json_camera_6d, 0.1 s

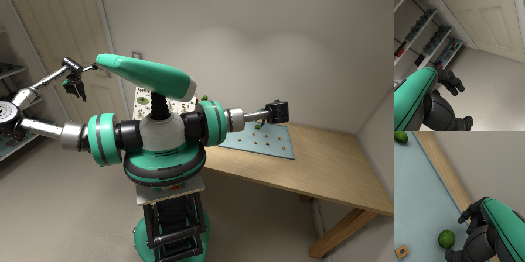R 442 -62 1317, -4 77 63, -31 -61 73, 34, tips 15 13 124, 15 80 126, 6 44 74, -10 41 66, -21 39 59. L -615 -182 987, -4 77 63, 75 44 -50, 45, tips 15 -16 124, 24 -76 125, 6 -77 125, -10 -40 66, -21 -39 59. Base. Camera 835, 3 -77 -63
{"right": {"position": [0.442, -0.062, 1.317], "rotation": [-0.950, 0.170, -0.263, -0.311, -0.610, 0.729], "gripper": 0.034, "thumb": [0.015, 0.013, 0.124], "index": [0.015, 0.080, 0.126], "middle": [0.006, 0.044, 0.074], "ring": [-0.010, 0.041, 0.066], "little": [-0.021, 0.039, 0.059]}, "left": {"position": [-0.615, -0.182, 0.987], "rotation": [0.661, -0.456, 0.595, 0.749, 0.439, -0.495], "gripper": 0.045, "thumb": [0.015, -0.016, 0.124], "index": [0.024, -0.076, 0.125], "middle": [0.006, -0.077, 0.125], "ring": [-0.010, -0.040, 0.066], "little": [-0.021, -0.039, 0.059]}, "base": [0.000, 0.000, 0.000]}

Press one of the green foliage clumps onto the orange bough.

{"right": {"position": [0.443, -0.059, 1.321], "rotation": [-0.950, 0.176, -0.257, -0.310, -0.607, 0.732], "gripper": 0.034, "thumb": [0.015, 0.013, 0.124], "index": [0.015, 0.080, 0.126], "middle": [0.006, 0.043, 0.074], "ring": [-0.010, 0.040, 0.065], "little": [-0.021, 0.039, 0.059]}, "left": {"position": [-0.615, -0.182, 0.987], "rotation": [0.661, -0.456, 0.596, 0.749, 0.439, -0.496], "gripper": 0.046, "thumb": [0.015, -0.016, 0.124], "index": [0.024, -0.076, 0.125], "middle": [0.006, -0.077, 0.125], "ring": [-0.010, -0.040, 0.066], "little": [-0.021, -0.039, 0.059]}, "base": [0.000, 0.000, 0.000]}
